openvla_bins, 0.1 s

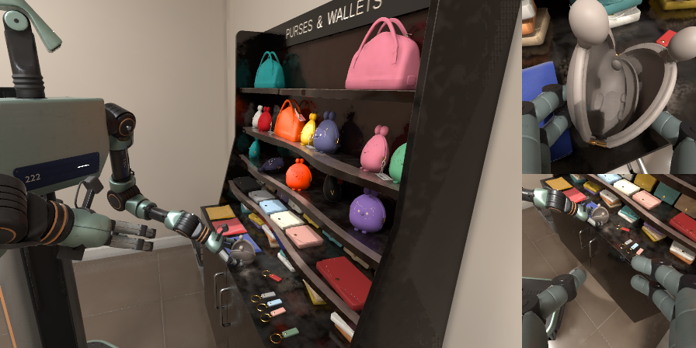R -238 122 557, 35 33 87, 93 -3 -37, 46, tips 0 -32 145, 12 31 147, -12 31 147. L -75 312 1109, 81 55 18, -2 34 -94, 47, tips 0 33 145, 12 -34 146, -12 -27 146. Camera 630, 1 -96 -28

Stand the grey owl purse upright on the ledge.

128 128 128 128 128 128 93 128 128 128 128 128 128 128 128 128 128 128 128 128 128 128 65 128 130 129 128 126 128 128 127 128
